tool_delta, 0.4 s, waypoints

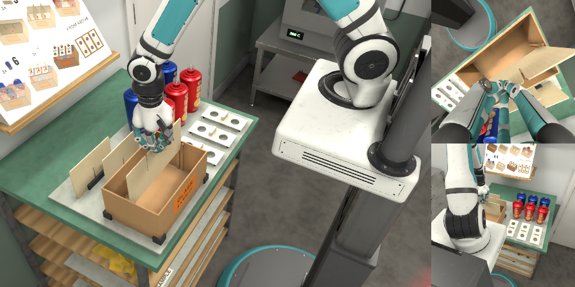R -110 735 745, 7 100 -3, -89 7 44, 6, tips 0 -7 146, 5 0 149, 5 12 145, -5 12 145, -5 0 149. Base. Camera 967, 4 69 72, 100 -6 0

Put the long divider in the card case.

R499506595500501500525t500528476i458512457m480468466r520468467l542512457 B500500500
